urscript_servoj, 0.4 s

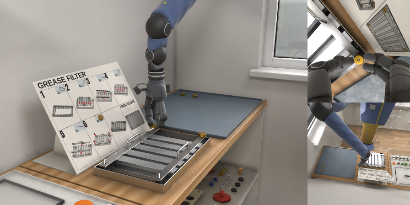R joints 106 13 -136 102 -46 7 -147, 728 -42 49, 0 0 -100, 79 -62 0, 23, tips 0 -24 159, 15 22 160, -15 21 160. Torso joints 844. Base. Camera 56 973 488, 54 -80 -28, -83 -56 -1
servoj([1.8529, 0.2297, -2.3732, 1.7830, -0.8054, 0.1190, -2.5590])
rq_move(217)
set_thumb([0.000, -0.024, 0.159])
set_index([0.015, 0.022, 0.160])
set_middle([-0.015, 0.021, 0.160])
set_torso([0.844])
set_base([0.000, 0.000, 0.0000])

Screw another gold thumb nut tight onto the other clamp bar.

servoj([1.8750, 0.2050, -2.4144, 1.7806, -0.7626, 0.1451, -2.8465])
set_index([0.015, 0.021, 0.160])
set_base([0.000, 0.000, -0.0002])
